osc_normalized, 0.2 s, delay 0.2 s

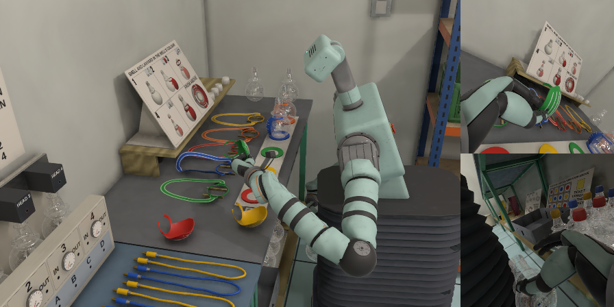R 232 -214 398, -46 78 -42, 86 51 0, 58, tips 13 4 104, 20 75 105, 6 74 105. L 453 195 940, -10 -99 -13, -99 10 -1, 0, tips 13 -32 104, 20 -40 105, 5 -41 105. Base. Camera 270 1400 1596, 17 -87 -47, -98 -17 -5

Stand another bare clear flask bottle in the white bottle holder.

[0.001, 0.002, 0.004, 0.006, 0.002, 0.009, -0.44, 0.000, 0.000, 0.000, 0.000, 0.000, 0.000, 0.000, 0.000, 0.000, 0.000, 0.000, 0.000, 0.000, 0.000, 0.000, 1.00, 0.000, 0.000, 0.000, 0.000, 0.000, 0.000, 0.000, 0.000, 0.000, 0.000, 0.000, 0.000]
